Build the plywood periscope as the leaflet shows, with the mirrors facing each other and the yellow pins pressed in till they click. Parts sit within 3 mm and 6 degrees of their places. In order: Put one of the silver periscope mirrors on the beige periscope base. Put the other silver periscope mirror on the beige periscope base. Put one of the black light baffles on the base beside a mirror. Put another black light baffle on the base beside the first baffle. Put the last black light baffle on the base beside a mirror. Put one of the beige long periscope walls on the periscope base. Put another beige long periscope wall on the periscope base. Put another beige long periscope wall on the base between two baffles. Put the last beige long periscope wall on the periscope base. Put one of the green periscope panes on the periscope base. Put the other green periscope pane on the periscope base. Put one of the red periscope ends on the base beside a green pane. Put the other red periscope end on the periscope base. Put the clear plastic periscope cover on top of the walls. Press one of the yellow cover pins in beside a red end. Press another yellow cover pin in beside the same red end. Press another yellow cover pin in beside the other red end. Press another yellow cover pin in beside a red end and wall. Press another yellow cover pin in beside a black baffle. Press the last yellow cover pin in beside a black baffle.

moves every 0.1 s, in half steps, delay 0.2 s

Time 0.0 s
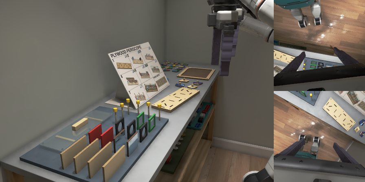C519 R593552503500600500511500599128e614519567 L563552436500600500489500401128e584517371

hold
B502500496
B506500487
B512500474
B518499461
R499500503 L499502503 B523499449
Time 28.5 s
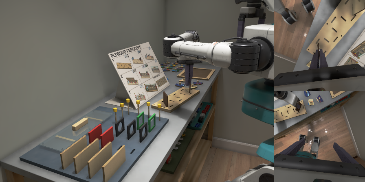C519 R637552555500600500587500549128e701519574 L568610573500600501401500486005e536544504

hold
L500500500
hold
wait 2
L500478500
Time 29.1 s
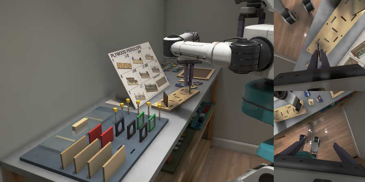C519 R637552555500600500587500549128e701519574 L568610573500600501401500486013e536545504

L499452498
L495434491500494500500
L490430480500488500504
L480450460500478500500
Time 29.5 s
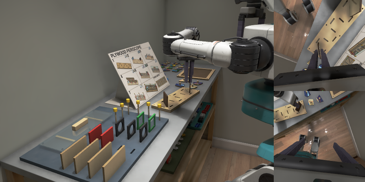C519 R637552555500600500587500549128e701519574 L568604572500600501401500486013e536542504

L471476442500468500500
L466494435499462498500
L466498435498462499500
L466502435498462499500
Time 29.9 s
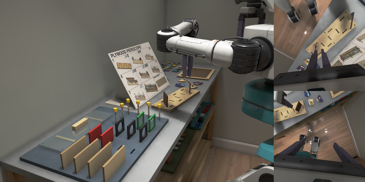C519 R637552555500600500587500549128e701519574 L563595563499600502406500467017e529537498

L466502435498462499500
L466500435498462501500
L466500435498462501500
L466500435499462498500
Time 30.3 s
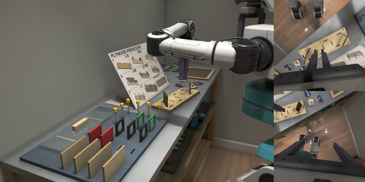C519 R637552555500600500587500549128e701519574 L555595548500600501419500441017e519538485

L468500434499462498500
L468500434498462501500
L466500435498462501500e479496433
L466500435498462499500e482494430
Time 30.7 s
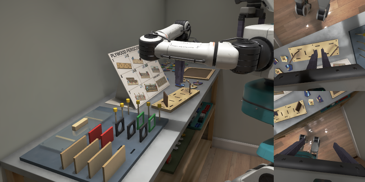C519 R637552555500600500587500549128e701519574 L548595534500600501440501420017e511539471

L466500435498462499500
L466500435498462501500
L466500435500462500505
L466500435500462500500
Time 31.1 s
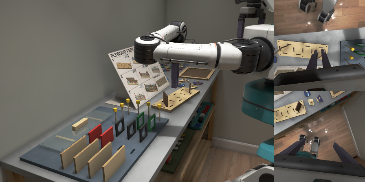C519 R637552555500600500587500549128e701519574 L542595521500600500462500408017e507539455

L466500435498464499500
L466500435498464499500
L466500435498462501500
L466500435500462500500
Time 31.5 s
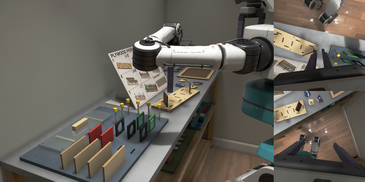C519 R637552555500600500587500549128e701519574 L534595507500600501489501401022e506540438

L466500435500462500500
L466500435498462501500
L468500434498462501500
L466500435500462500500
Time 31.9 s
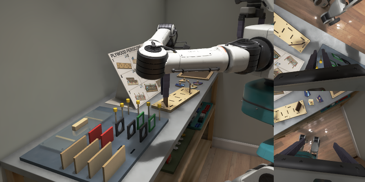C519 R637552555500600500587500549128e701519574 L527595493500600501518501402022e509541421

L466500435500462500500
L466500435498462501500
L466500435498462501500
L466500435500462500500
